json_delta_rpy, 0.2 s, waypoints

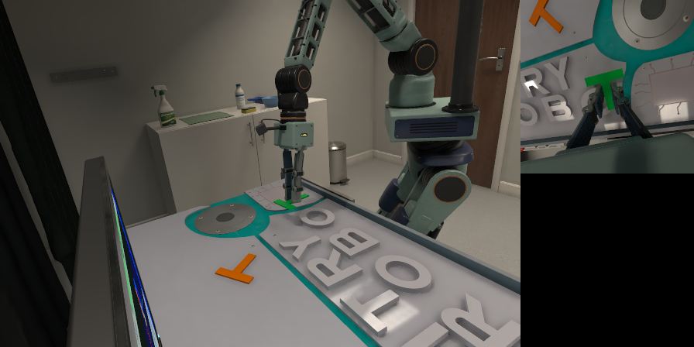R 348 414 68, 4 20 -98, 70 -70 -11, 18. Camera 177 1119 398, 32 -88 -34, -95 -30 -12

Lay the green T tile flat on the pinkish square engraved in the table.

{"arm": {"position": {"x": 45.9, "y": -80.1, "z": 0.0}, "rotation": {"roll": -1.2, "pitch": -2.6, "yaw": 0.0}, "grip": 0.00}}
